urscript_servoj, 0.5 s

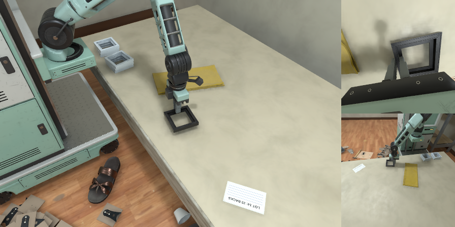R joints 21 53 -38 111 -124 -37 -87, 522 -481 40, 0 1 -100, -17 -99 -1, 10. Torso joints 224. Camera 100 -1101 781, 37 59 -72, 84 -53 0
servoj([0.3695, 0.9328, -0.6687, 1.9332, -2.1574, -0.6468, -1.5147])
rq_move(232)
set_torso([0.224])

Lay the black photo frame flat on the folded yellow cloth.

servoj([0.0725, 0.8908, -0.7387, 1.9463, -2.1903, -0.7041, -1.1764])
rq_move(253)
